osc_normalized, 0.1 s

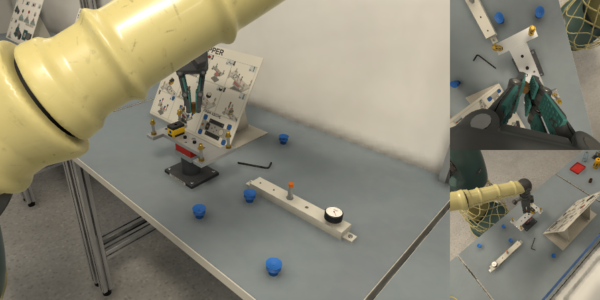R 684 -123 211, 0 0 -100, -55 84 0, 11. Camera -61 -647 576, 76 44 -48, 50 -87 -1

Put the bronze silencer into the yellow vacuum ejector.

[0.004, 0.103, -0.024, -0.009, -0.006, 0.128, 0.99]
